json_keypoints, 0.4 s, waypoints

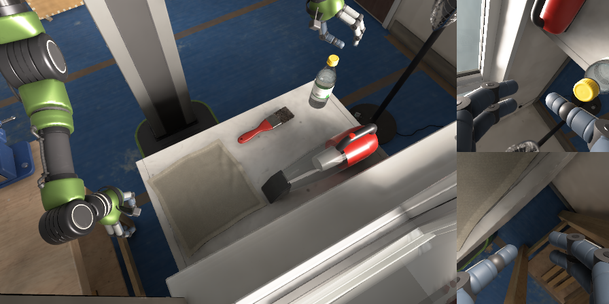R 554 -259 872, 8 7 -99, 80 -60 2, 34, tips 0 -26 144, 12 26 146, -12 26 146. L 452 471 1077, 60 42 -68, -62 -29 -73, 31, tips 0 23 144, 12 -25 145, -12 -25 145. Camera 866 -78 1633, -43 18 -89, 46 89 -5
{"right": {"points": [544.5, -267.3, 991.7, 531.7, -243.2, 871.7, 575.4, -275.7, 872.9], "thumb": [0.0, -25.9, 144.2], "index": [11.5, 25.7, 146.4], "middle": [-11.5, 25.7, 146.4]}, "left": {"points": [380.6, 420.3, 1158.7, 436.6, 463.4, 1058.4, 468.1, 478.1, 1095.1], "thumb": [0.0, 23.1, 143.6], "index": [11.5, -24.5, 145.3], "middle": [-11.5, -24.5, 145.3]}}

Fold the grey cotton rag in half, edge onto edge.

{"right": {"points": [490.8, -221.8, 985.5, 491.1, -186.7, 866.4, 525.8, -240.2, 867.8], "thumb": [0.0, -31.6, 145.1], "index": [11.5, 30.0, 147.5], "middle": [-11.5, 30.0, 147.5]}, "left": {"points": [385.2, 270.4, 1092.6, 428.1, 290.6, 977.8, 452.8, 338.0, 1013.2], "thumb": [0.0, 30.6, 145.7], "index": [11.5, -30.1, 146.7], "middle": [-11.5, -30.1, 146.7]}}
